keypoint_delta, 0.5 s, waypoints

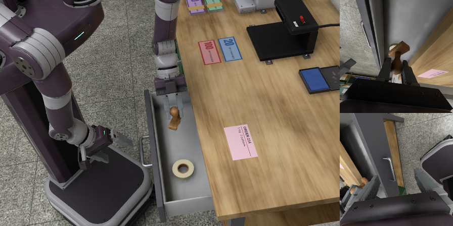R -256 959 691, 50 84 19, -84 53 -12, 94. L -69 914 792, 7 83 -55, 99 0 13, 30. Camera 1771, -7 75 66, 100 9 0

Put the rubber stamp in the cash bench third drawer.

R500500500500500500500500500 L497590500493501498512501501
